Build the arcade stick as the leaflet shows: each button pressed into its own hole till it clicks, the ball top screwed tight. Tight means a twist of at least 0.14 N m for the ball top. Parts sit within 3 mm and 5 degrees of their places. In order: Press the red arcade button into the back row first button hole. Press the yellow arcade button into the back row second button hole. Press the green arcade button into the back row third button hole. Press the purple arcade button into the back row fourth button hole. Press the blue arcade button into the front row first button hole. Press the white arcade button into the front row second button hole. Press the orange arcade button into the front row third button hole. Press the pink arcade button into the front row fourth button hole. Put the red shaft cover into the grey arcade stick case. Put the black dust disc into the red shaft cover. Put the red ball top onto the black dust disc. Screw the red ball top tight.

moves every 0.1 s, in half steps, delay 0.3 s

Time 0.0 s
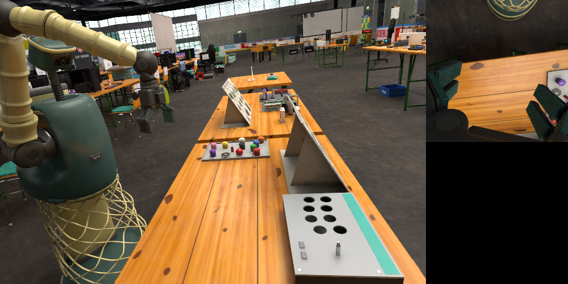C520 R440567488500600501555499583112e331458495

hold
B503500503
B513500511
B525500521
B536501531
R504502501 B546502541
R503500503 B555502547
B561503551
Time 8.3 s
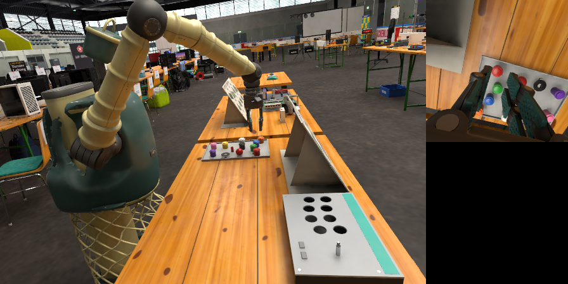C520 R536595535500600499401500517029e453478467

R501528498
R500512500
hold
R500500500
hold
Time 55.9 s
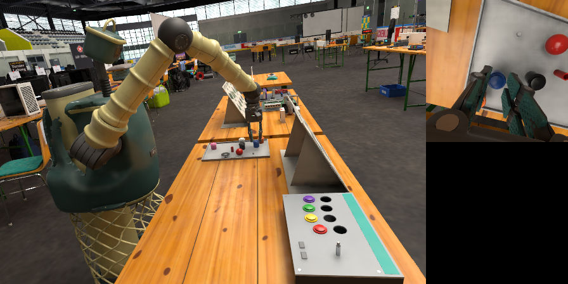C520 R539616562500600500401500516029e469491491

hold
R500502500500500500490
R500502500500500500490
R500502500500500500490
R500506500500500500490
R500504500500500500490
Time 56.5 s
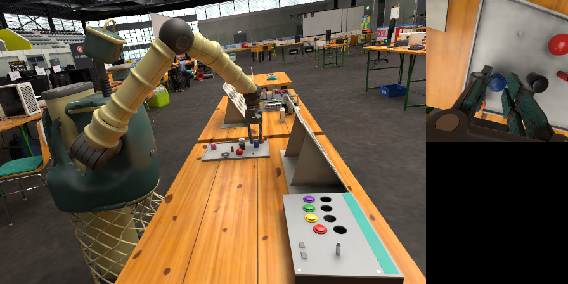C520 R539618562500600500401500516029e469491491

R500504500500500500490
R499496496
R495480488
R492470466
R484470436
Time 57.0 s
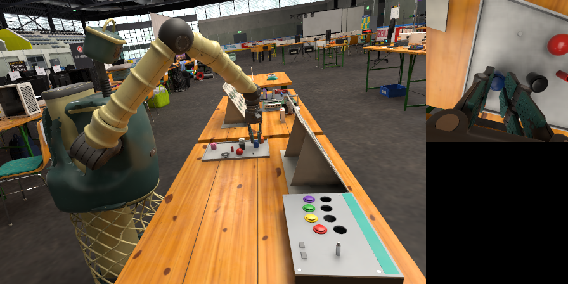C520 R539617562500600500401500516021e469491491

R480480412
R476484398
R473488393497500501500e465478418
R472488395
R475490392
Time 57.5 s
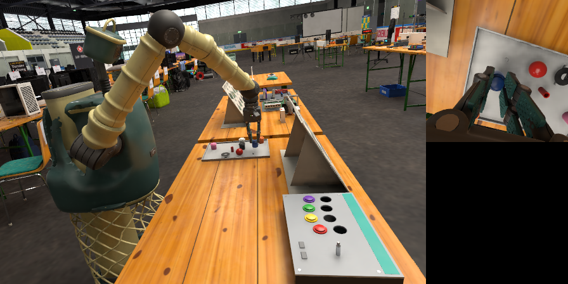C520 R535612549501600500401501516021e463485481

R480486391
R484488392
R486488391
R489488389e459500418
R489488388
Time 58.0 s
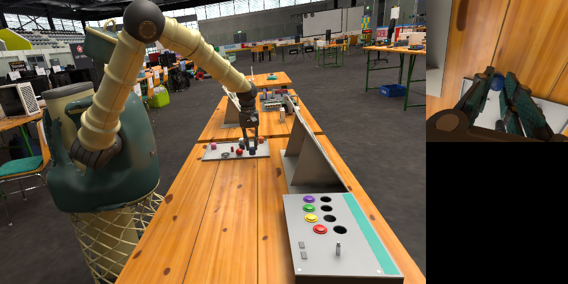C520 R528608517500600500401500516021e453480459

R491488390
R494486391
R501486391
R504488388e462516429
R508488389
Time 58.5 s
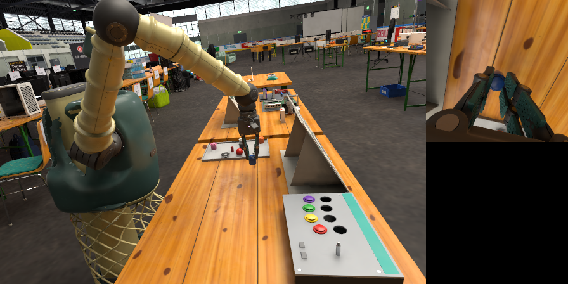C520 R524605487500600500401500516021e440480437

R509488392
R511488392
R515486392e471524447
R522486391e478528449
R528488391e486528458
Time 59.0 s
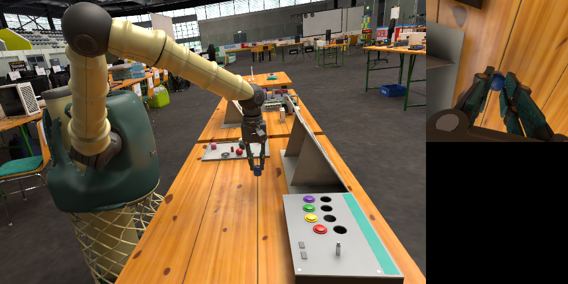C520 R525602458500600500401500516021e429484418

R535490396e494528465
R539490397e501530469
R545492397
R550496401
R555496404
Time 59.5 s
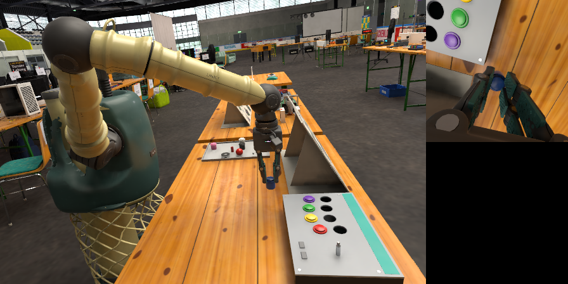C520 R531600428500600500401500516021e424492405

R560496408
R566494412
R571496413e552546495
R571496422
R567500435
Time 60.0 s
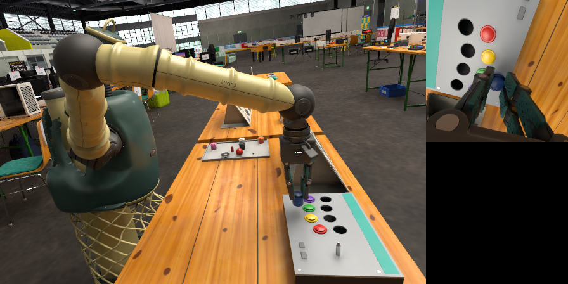C520 R544599402499600500401499516021e429501400

R555504452
R536510472
R519510485
R508504496
hold
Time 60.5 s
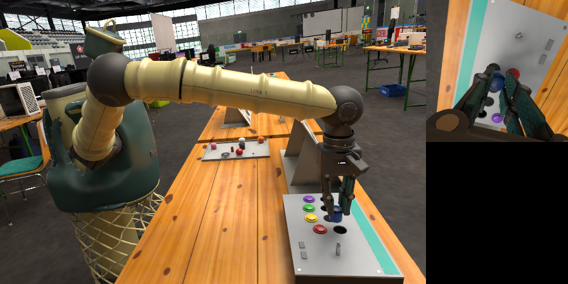C520 R560599383499600500401499516021e443512400

hold
hold
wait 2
R501498503
hold
hold
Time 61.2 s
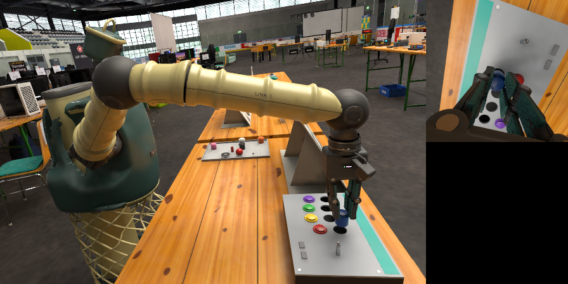C520 R562600382500600499401500516021e446514401

hold
R497512503
R494526505
R495530503
R497526501
R499526502
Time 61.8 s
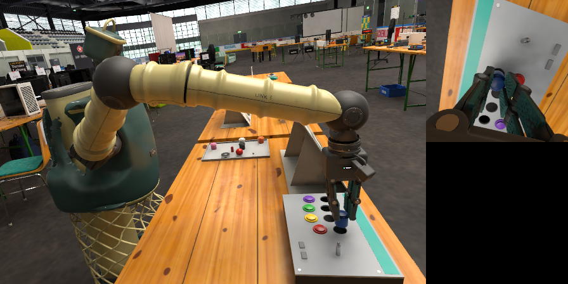C520 R562601382500600499401500516021e446514401

R499526502
R500524500
R500520500
R499512502
R499508502
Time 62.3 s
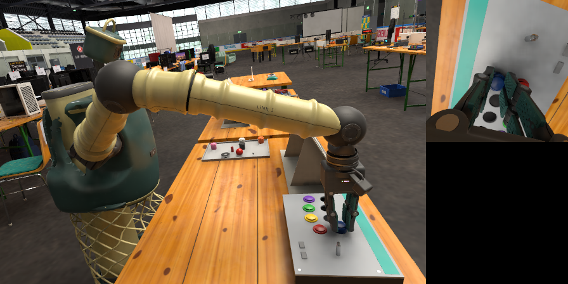C520 R561610382500600499401500516021e447517400

R499502502
R499498502
hold
hold
R499496502502500501515
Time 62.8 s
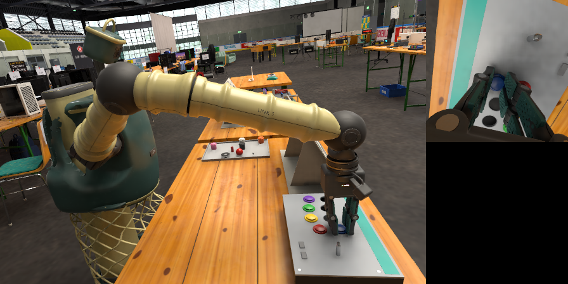C520 R561612382500600499401500516021e447518399

R499496502502500501508
R499496502500500500500
hold
R497488503
R492468506e484488497
R476460522
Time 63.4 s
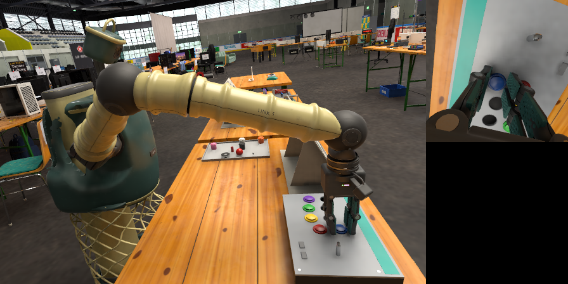C520 R561611382500600500401500516029e447518399

R452470546
R433484567
R427494578
R429498587e446458498
R433500592e455462503
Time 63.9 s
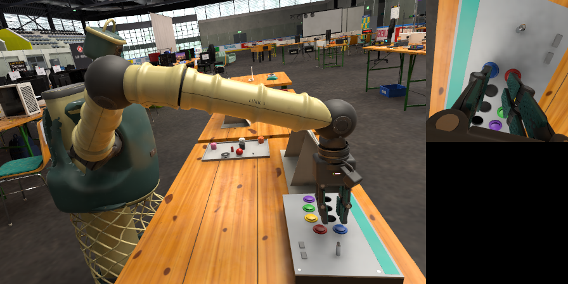C520 R556605387500600500401500516029e441512399

R440500596e467462511
R447500601e477462520
R452500605e486464525
R456500606e493466529
R462502608e500466534
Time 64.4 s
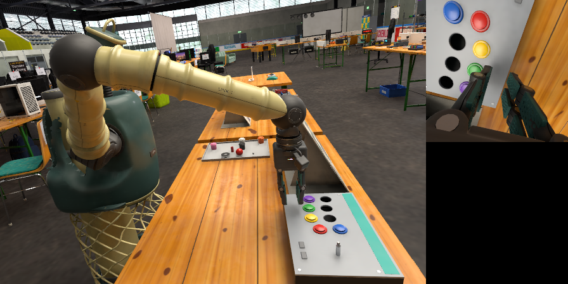C520 R538605411500600499401501516029e427500399

R467502611e506468540
R470500610e510470543
R471500611e515472547
R475500612e520472550
R479502613e525474554
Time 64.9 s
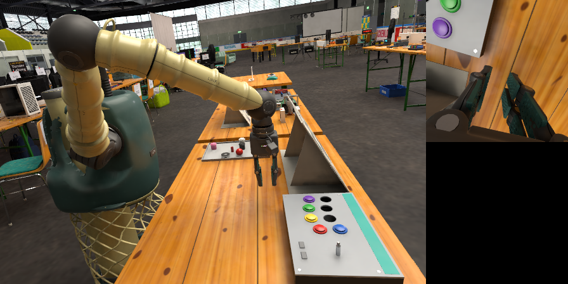C520 R528605439500600499401500516029e426490408

R483502612e526476556
R485500613e529478562
R487500613e530480564
R490500612e531484567
R492502613e533486569
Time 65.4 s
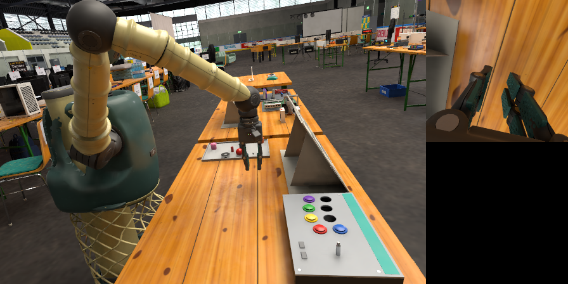C520 R522605469500600499401500516029e432482423

R491502615e532488571
R493502615e532490573
R496500614e531494575
R498500613e533496575
R500500613e532500577
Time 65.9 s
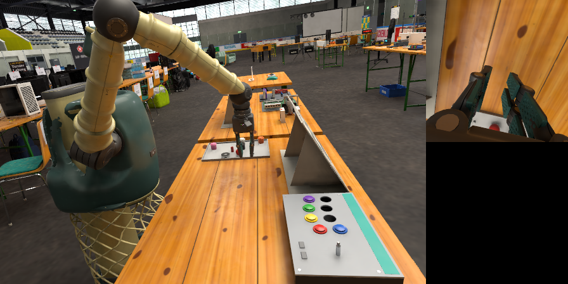C520 R520605497500600499401500516029e440477443

R502502614e530502579
R502502614e529506580
R504502614e527508580
R504500613e525510579
R505500611e525514579
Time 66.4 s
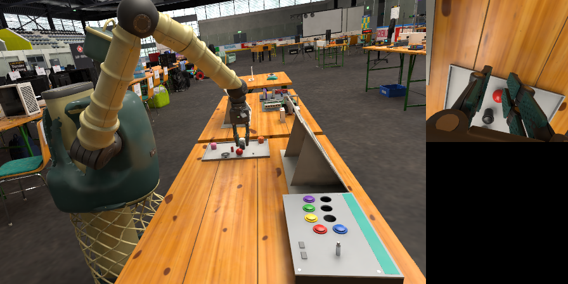C520 R519605530500600499401500516029e449476465

R506500613e523516579
R506504607e522520576
R506504594e518518569
R505508571e515516553
R503516543e513514533
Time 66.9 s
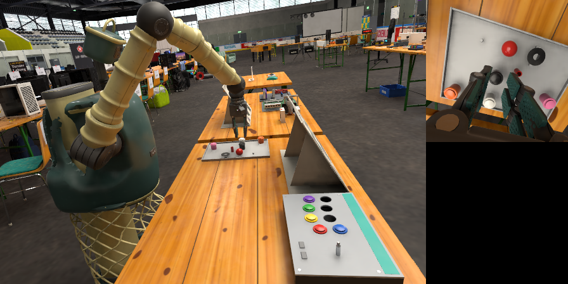C520 R521605561500600499401500516029e456479487

R502518521e509512518
Re505506506
hold
R498498499
hold
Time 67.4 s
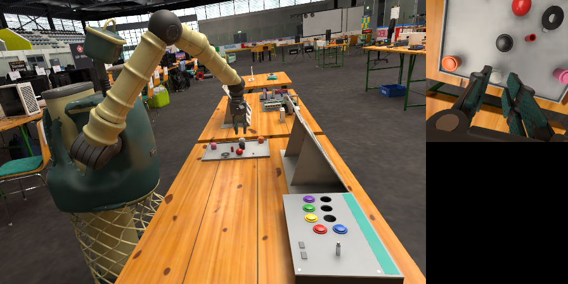C520 R522609577500600500401500516029e460483500

hold
R500500500
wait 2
R502528501
R502552501
R503548499
R503526499
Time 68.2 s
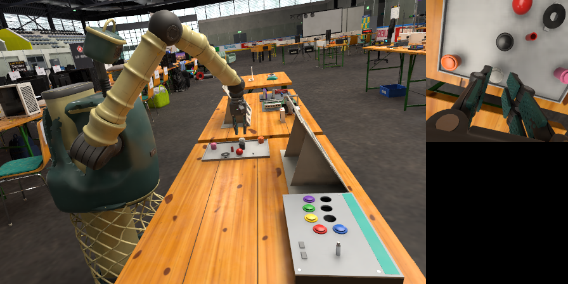C520 R522609577500600500401500516029e460483500

R498510499
hold
hold
R500504500500500500490
R500504500500500500490
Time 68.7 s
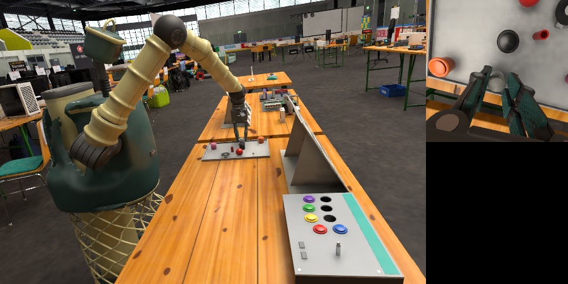C520 R522617577500600500401500516029e463487503

R500504500500500500490
R500506500498500499490
R500506500498500499490
R500506500500500500490
R500506500500500500490
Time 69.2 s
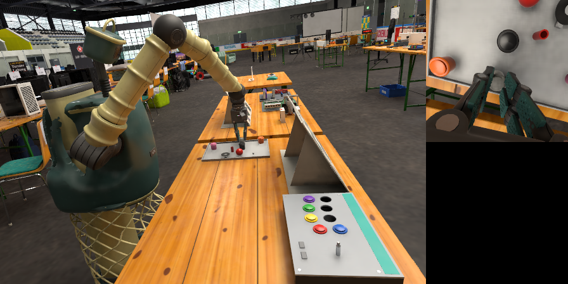C520 R522617577500600500401500516022e463486502

R500502500
R501496498
R499480496
R498462487
R494450465
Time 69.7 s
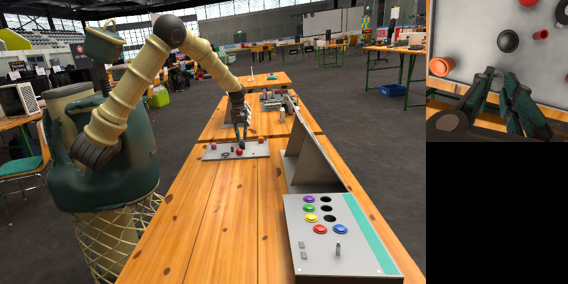C520 R522617577500600500401500516021e463486503

R494448439
R493462416e477474421
R492480399
R492492393
R493494391
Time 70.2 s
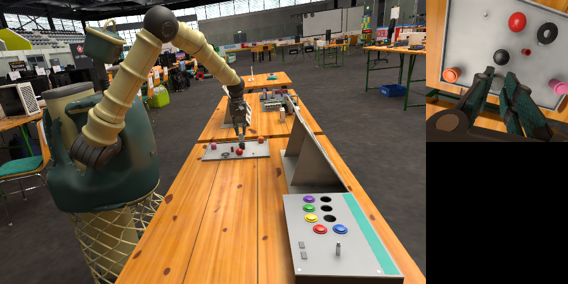C520 R522608570501600500401501516021e458480495

R490494392
R491494390
R494494391
R496496392e473500418
R500496393
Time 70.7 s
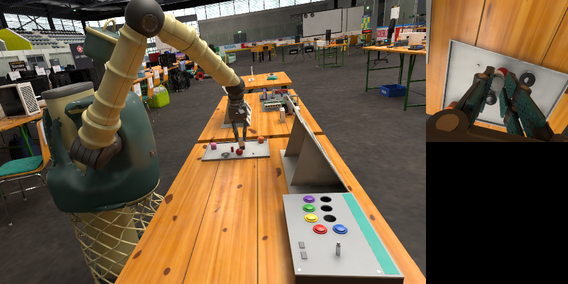C520 R518604539501600501401501516021e450475472

R501494391
R503494392
R503494392
R505496392
R506494393e468514427
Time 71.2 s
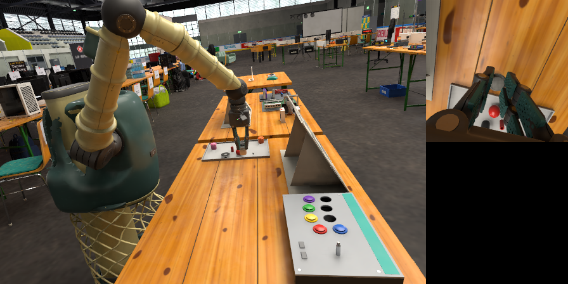C520 R517603509500600501401500516021e442475450

R510494394e470520428
R515494393
R515496392
R517494392
R521494393
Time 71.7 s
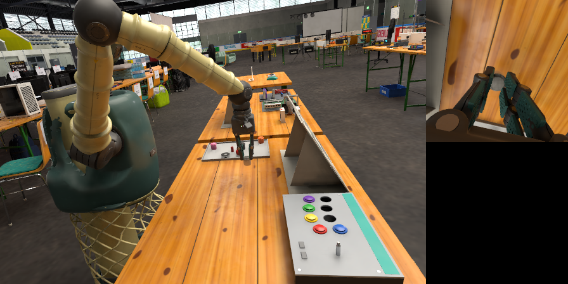C520 R519602480500600501401500516021e432479429

R524494396e481526448
R529494396e486530452
R534494398e492530460
R536494400e496530465
R540494399e502530467
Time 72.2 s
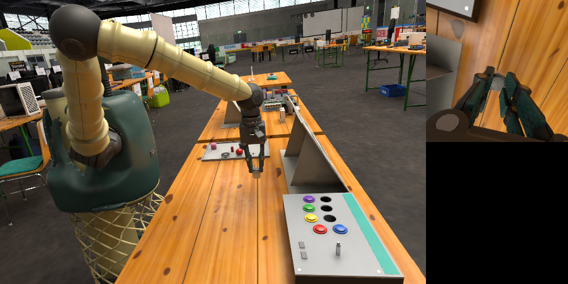C520 R523601454500600501401500516021e425485413

R546494401e511530472
R551494405e519532479
R558496409
R565496414
R571496420
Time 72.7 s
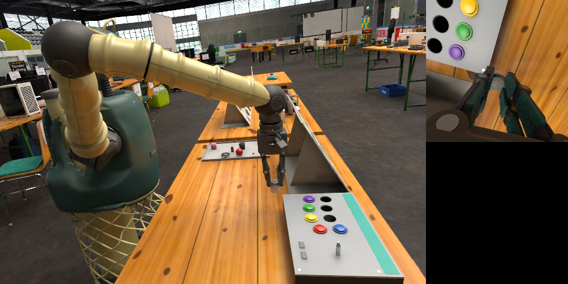C520 R533600423500600501401500516021e424494403

R576496425
R574496439
R566498451
R548506469e541532504
R530514484
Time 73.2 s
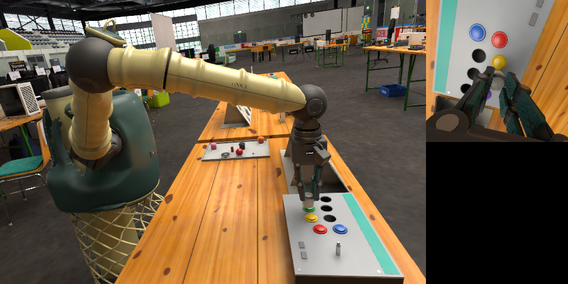C520 R549599402499600500401499516021e435504401

R514512494
hold
hold
hold
hold
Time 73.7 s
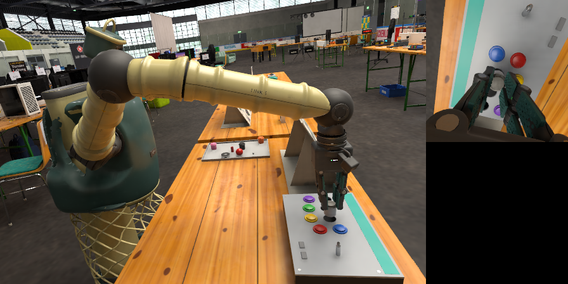C520 R560601393500600500401500516021e444511402

hold
R499498504
R501498504
hold
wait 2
R498508499
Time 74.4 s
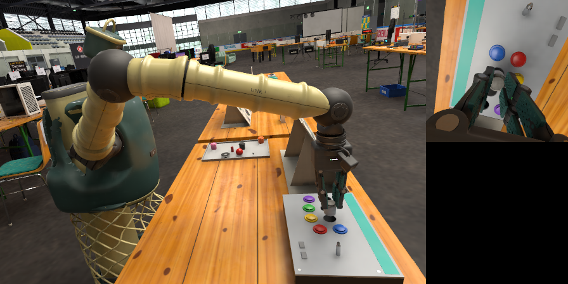C520 R560601394500600500401500516021e444511402

R498520499
R498526499
R500526500
R499526502
R500528500500500500500
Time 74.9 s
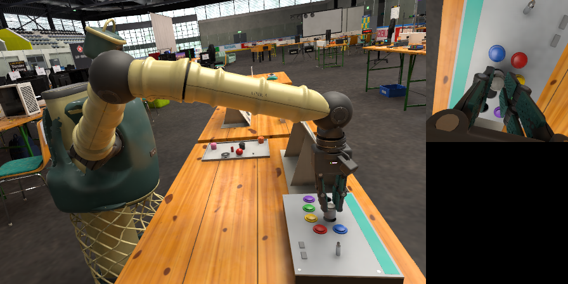C520 R560604394500600500401500516021e444511402

R500524500
R500518500
R499512502
R499508502
R500502500
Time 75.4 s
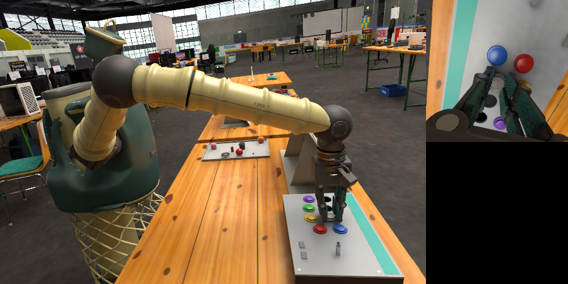C520 R560611393500600500401500516021e446514401

R500498500
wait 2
R500496500500500500515
R500496500500500500508
hold
R499500502
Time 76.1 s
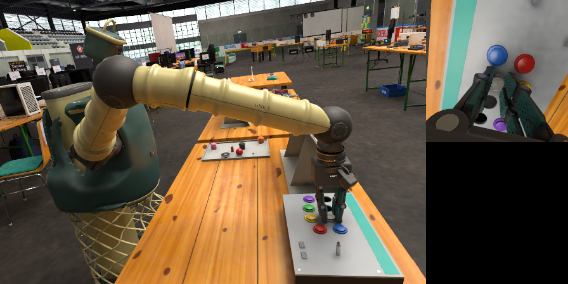C520 R560612394500600500401500516021e446514401

R495488503
R490468505
R472458516
R445470535e447464488
R423486551e436460484
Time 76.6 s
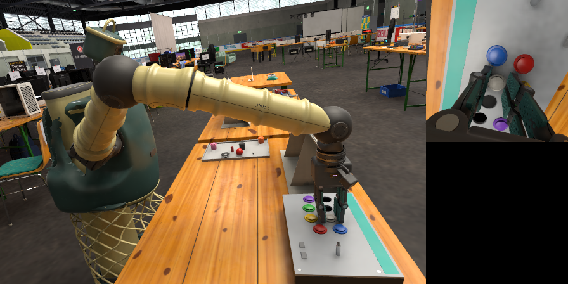C520 R559611394500600500401500516029e445514401

R416494566e436456490
R422498580e448458500
R431500592e461460511
R442500599e475462519
R450500604e486464525
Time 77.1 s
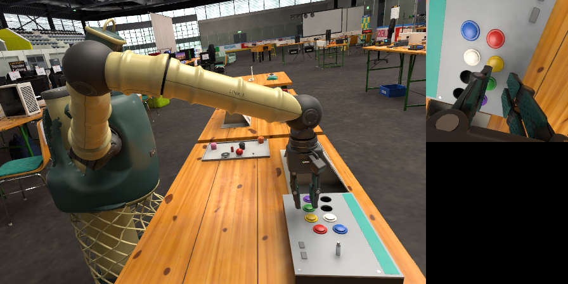C520 R545605404501600500401501516029e432504399

R460500607e498466533
R470502610e509470538
R477502614e517472545
R483502614e524472550
R489500616e531474554
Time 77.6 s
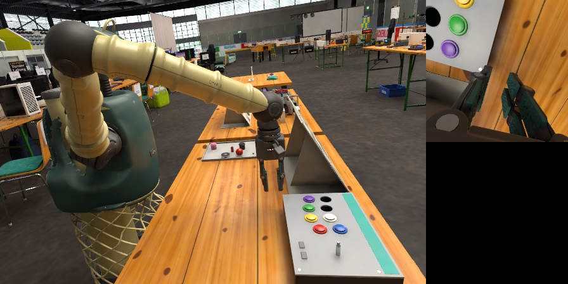C520 R530605430501600500401501516029e425493405

R493500615e534478557
R497502615e537482562
R502502614e540484565
R505502617e543486568
R508502616e543490570
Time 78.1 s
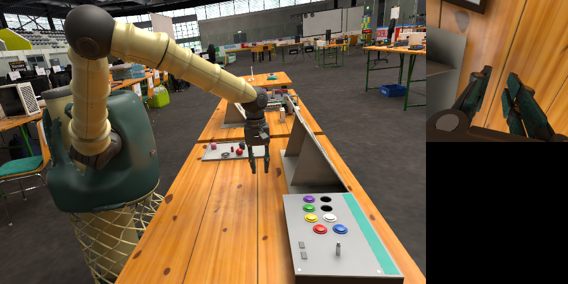C520 R527605461500600500401500516029e432485419

R510502614e544494573
R513500611e542496572
R515500612e542498574
R516502614e543502576
R519502613e543506576
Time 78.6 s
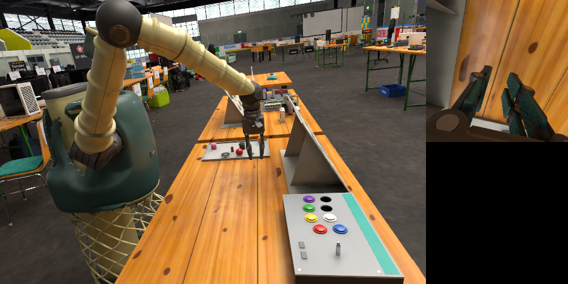C520 R528605492500600499401500516029e443481438

R520502611e540508578
R520500611e538512579
R521502612e536514578
R524502610e536518578
R526500611e535522580
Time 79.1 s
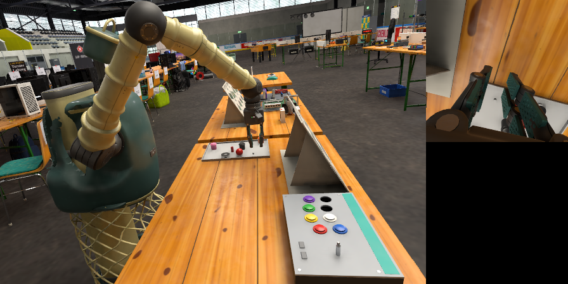C520 R534605522500600500401500516029e455481459

R526500609e534524580
R526502609e531528581
R524504602e528530576
R522504591e523528568
R518508569e519524552
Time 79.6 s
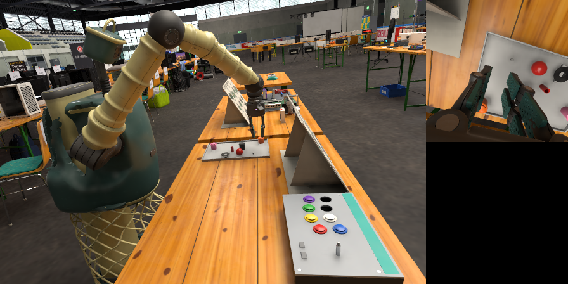C520 R541605552500600500401500516029e465486482

R511516543e514520534
R506516521e510514516
hold
hold
hold
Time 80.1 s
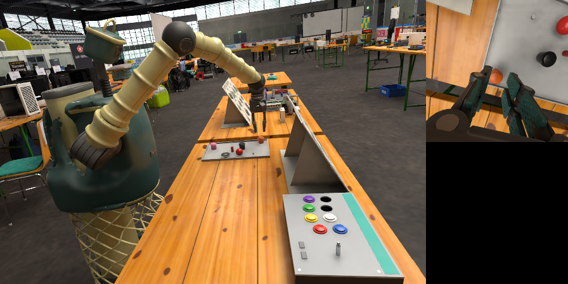C520 R546608573500600500401500516029e471494498

hold
hold
R501502498
hold
hold
hold
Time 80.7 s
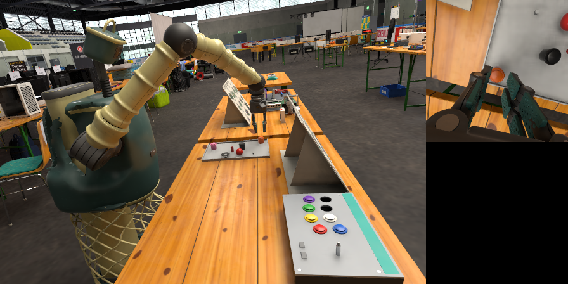C520 R546609574500600500401500516029e471494498

R498524499
R499548502
R499546502
R500526500
R498510499
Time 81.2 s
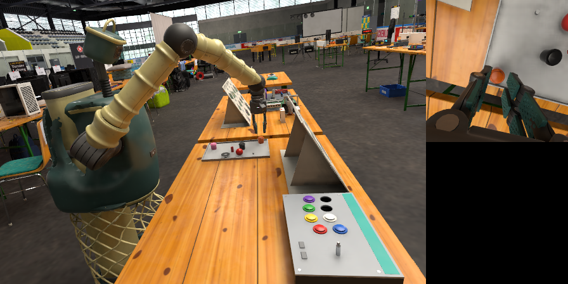C520 R547609573500600500401500516029e472495498

hold
hold
R500500500500500500471
hold
hold
